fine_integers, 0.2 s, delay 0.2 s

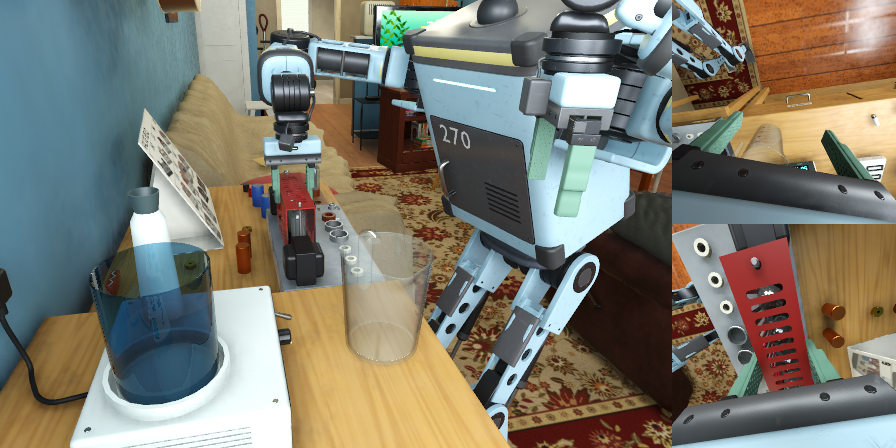R 432 -157 162, 0 0 -100, 97 -25 0, 56. L 327 364 332, 0 0 -100, 57 82 0, 110. Base. Camera 757 692 496, -41 -82 -40, -90 44 1
43187,-15704,16204,-24784,-19264,9,5588,32653,36372,33192,9420,29916,-3,11000,0,0,0

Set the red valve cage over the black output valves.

43183,-15703,15336,-24783,-19263,14,4987,32666,36395,33204,9420,29916,-5,11000,-1,-2,0
